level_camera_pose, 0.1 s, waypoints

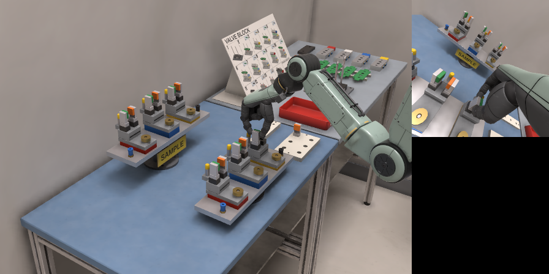R 154 742 1330, 0 100 1, -80 -1 60, 10, tips 18 35 149, 23 75 150, 9 54 75, -13 52 68. Base. Camera 1763, 0 50 87, 100 0 0
R539686583500600501420499560010t500500500i500500500m500500500r500500500 B500500500

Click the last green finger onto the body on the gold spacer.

R543680589500600500419500559017t501495499i498507500m500499507r500498506
